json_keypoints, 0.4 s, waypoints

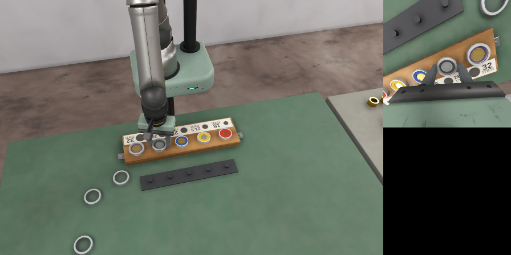R 399 -59 40, 0 0 -100, -33 -95 0, 51. Base. Camera 1066 -98 919, -62 14 -77, 22 98 0
{"arm": {"points": [398.7, -58.5, 160.1, 410.7, -25.2, 40.1, 387.7, -91.9, 40.1]}, "base": [0.0, 0.0, 0.000]}

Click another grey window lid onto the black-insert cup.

{"arm": {"points": [399.7, -58.6, 161.1, 413.1, -18.1, 41.0, 385.2, -99.0, 41.1]}, "base": [0.0, -0.1, 0.000]}
